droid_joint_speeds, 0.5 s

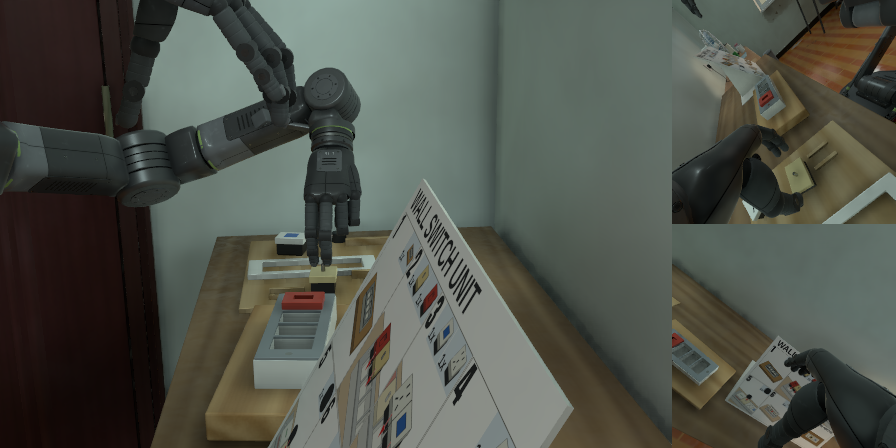R joints 134 45 -76 111 -87 102 -114, 435 -163 334, 0 0 -100, 100 0 0, 96, tips 15 -12 123, 21 106 124, 4 106 125, -13 107 122, -28 104 102. L joints 75 48 -41 70 101 -104 -74, 534 329 72, 0 0 -100, 9 100 0, 61, tips 15 -9 125, 24 -85 125, 6 -85 126, -10 -40 66, -22 -39 60. Torso joints 180. Base. Camera 507 -849 422, 4 97 -26, 100 -5 -3

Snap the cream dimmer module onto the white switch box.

[0.00, 0.00, 0.00, 0.00, 0.00, 0.00, 0.00, 0.00, 0.000, 0.000, 0.000, 0.000, 0.000, 0.000, 0.000, 0.000, 0.000, 0.000, 0.000, 0.000, 0.000, 0.000, 0.000, -0.10, -0.01, 0.00, -0.01, -0.04, 0.08, -0.08, 0.36, 0.000, 0.000, 0.000, 0.000, 0.000, 0.000, 0.000, 0.000, 0.000, 0.000, 0.000, 0.000, 0.000, 0.000, 0.000, 0.000, 0.000, 0.000, 0.000]
